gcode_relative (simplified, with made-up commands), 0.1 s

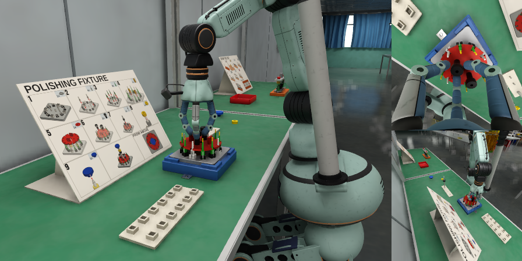R 241 313 112, 0 0 -100, 31 -95 0, 30, tips 0 -23 147, 20 13 147, -19 11 147. Base. Camera -66 1028 347, 38 -88 -29, -92 -40 0

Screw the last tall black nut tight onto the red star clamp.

G91 G1 X0.0 Y0.0 Z0.0 A0.0 B0.0 C11.5 S31.2
